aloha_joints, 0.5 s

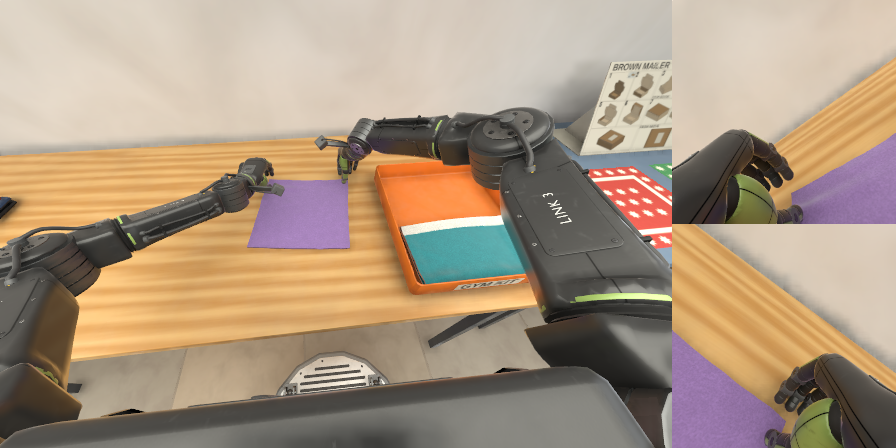R joints 95 13 -121 58 84 -39 55, 679 -81 35, -3 8 -100, 100 5 -3, 27, tips 15 26 125, 21 68 126, 4 67 125, -12 68 122, -28 70 109. L joints 68 39 -87 87 5 -41 85, 671 158 42, 49 -11 -86, -86 6 -50, 26, tips 15 -26 124, 21 -67 125, 4 -68 125, -13 -68 121, -28 -70 109. Torso joints 362. Base. Head -5 52. Camera 99 -6 523, 61 -6 -79, -9 -100 0
[1.190, 0.679, -1.520, 1.511, 0.081, -0.712, 1.490, 0.28, 0.015, -0.026, 0.124, 0.021, -0.067, 0.125, 0.004, -0.068, 0.125, -0.013, -0.068, 0.121, -0.028, -0.070, 0.109, 1.658, 0.229, -2.118, 1.006, 1.468, -0.678, 0.960, 0.28, 0.015, 0.026, 0.125, 0.021, 0.068, 0.126, 0.004, 0.067, 0.125, -0.012, 0.068, 0.122, -0.028, 0.070, 0.109, 0.362, 0.000, 0.000, 0.000, -0.089, 0.906]

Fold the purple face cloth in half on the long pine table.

[1.302, 0.621, -1.603, 1.389, 0.335, -0.667, 1.363, 0.32, 0.015, -0.024, 0.124, 0.021, -0.069, 0.125, 0.004, -0.070, 0.125, -0.013, -0.070, 0.121, -0.027, -0.071, 0.109, 1.674, 0.236, -2.159, 1.049, 1.333, -0.616, 1.112, 0.32, 0.015, 0.024, 0.125, 0.021, 0.069, 0.126, 0.004, 0.069, 0.125, -0.012, 0.070, 0.122, -0.028, 0.072, 0.109, 0.364, 0.000, 0.000, 0.000, -0.089, 0.906]
